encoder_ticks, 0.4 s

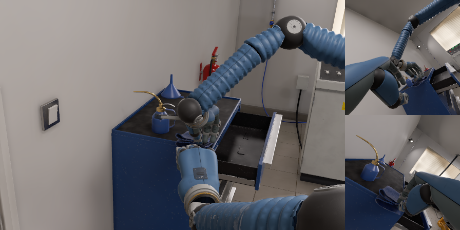R joints 112 -2 33 72 102 98 -33, 735 -282 203, -1 -38 -93, -4 -92 38, 0, tips 27 65 198, 39 86 201, 8 74 197, -22 81 194. L joints 104 51 45 110 -110 33 13, 649 75 247, 32 -70 -64, -27 58 -77, 35, tips 26 -45 198, 37 -105 200, 7 -105 199, -22 -106 194. Torso joints 334. Camera 411 1042 840, 30 -88 -37, -94 -33 4
3327,2030,2421,2870,3213,3166,1667,0,27,65,198,39,86,201,8,74,197,-22,81,194,3230,2627,2562,3294,801,2428,2198,35,26,-45,198,37,-105,200,7,-105,199,-22,-106,194,334

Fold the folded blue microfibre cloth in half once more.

3388,2181,2489,2957,3243,3043,1637,0,31,98,184,36,64,192,8,71,194,-22,82,194,3230,2628,2562,3294,801,2428,2198,34,26,-45,198,37,-105,200,7,-105,199,-22,-106,194,334
